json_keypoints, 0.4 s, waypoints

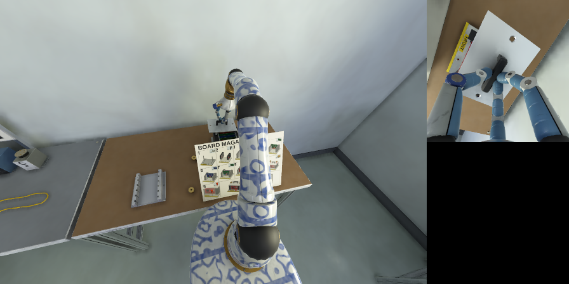R 648 -76 1039, 2 22 -98, 100 -7 0, 7, tips 0 -19 147, 4 5 145, -8 5 144. Base. Camera 16 132 1595, 64 -16 -75, -24 -97 0
{"arm": {"points": [646.0, -102.2, 1156.3, 635.0, -75.4, 1039.0, 661.9, -77.3, 1039.2], "thumb": [0.0, -19.2, 146.7], "index": [4.2, 4.6, 144.8], "middle": [-7.8, 4.6, 143.7]}, "base": [0.0, 0.0, 0.000]}

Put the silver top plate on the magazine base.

{"arm": {"points": [630.4, -124.1, 1146.3, 619.9, -97.3, 1029.1, 645.6, -99.1, 1029.2], "thumb": [0.0, 6.5, 132.6], "index": [-3.8, -15.3, 133.8], "middle": [-2.9, -10.4, 136.7]}, "base": [0.1, -0.1, 0.000]}
